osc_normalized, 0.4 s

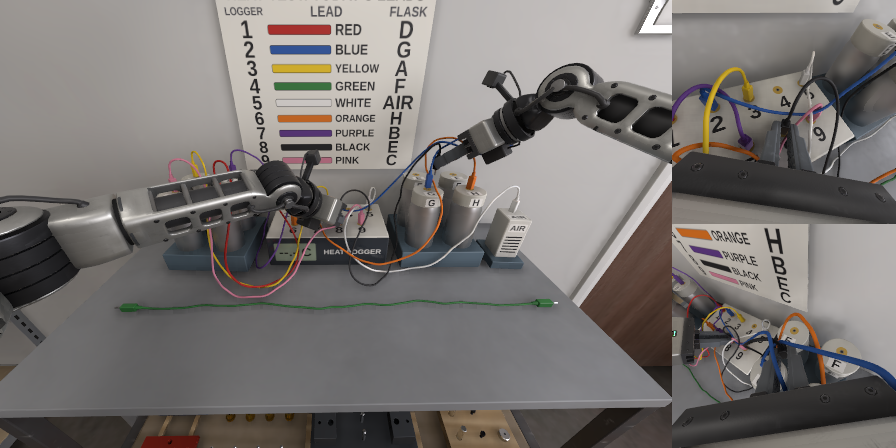R 638 -248 1028, 59 48 -64, 63 -78 0, 11. L 631 -27 902, 61 -47 -64, -60 -80 0, 11. Base. Head -3 31. Camera 129 -4 1192, 85 -4 -52, -4 -100 0

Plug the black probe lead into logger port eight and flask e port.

[-0.199, -0.033, 0.033, 0.029, 0.023, 0.084, 1.00, 0.000, 0.000, 0.000, 0.000, 0.000, 0.000, 1.00, 0.000, 0.000, 0.000, 0.000, 0.000]
